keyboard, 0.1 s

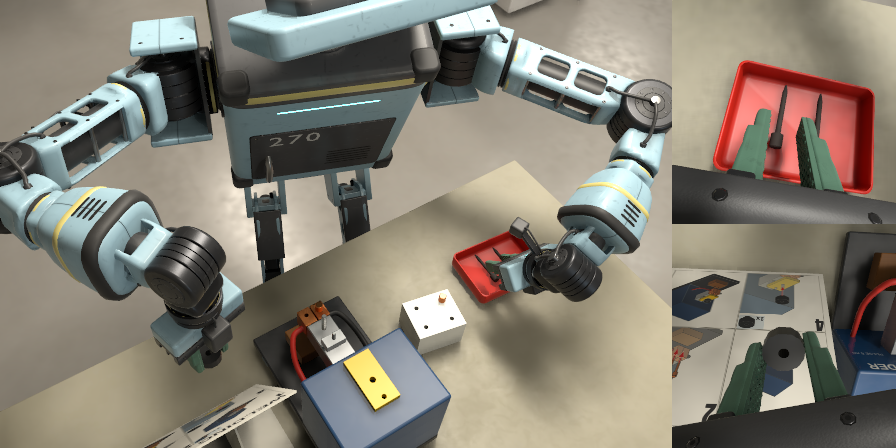R -159 839 429, -1 100 0, 67 1 74, 33. L 325 1030 717, -30 74 60, 89 0 45, 24. Base. Camera 1091, 1 79 62, 100 -2 0

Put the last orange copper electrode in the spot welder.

R> x9 L> r12
